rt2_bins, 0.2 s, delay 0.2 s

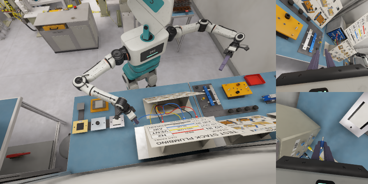R 463 -332 93, 38 19 -91, -92 -4 -39, 14. L 480 476 225, 38 -70 -61, 5 -64 77, 24. Base. Camera 684 -440 1060, -40 23 -89, 52 86 -1

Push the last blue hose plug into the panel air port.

0 129 129 131 124 118 147 254 128 128 128 128 128 128 207 128 128 128
